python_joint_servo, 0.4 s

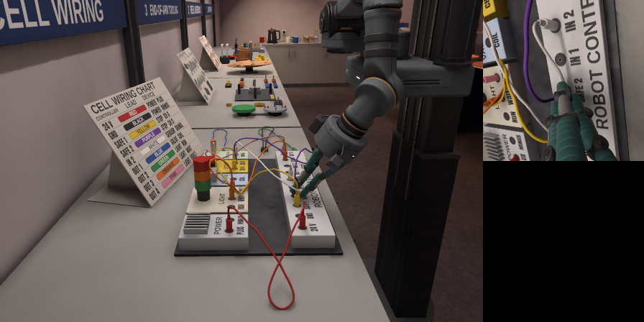R joints -23 -68 63 105 145 -47 27, 342 335 64, 47 -27 -84, -79 -54 -27, 16. Torso joints 859. Base. Camera 458 1173 475, 3 -93 -37, -100 -2 -2
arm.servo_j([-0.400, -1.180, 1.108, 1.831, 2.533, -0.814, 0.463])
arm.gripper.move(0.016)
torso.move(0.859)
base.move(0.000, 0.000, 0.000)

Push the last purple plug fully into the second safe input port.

arm.servo_j([-0.404, -1.176, 1.103, 1.830, 2.539, -0.817, 0.457])
arm.gripper.move(0.027)
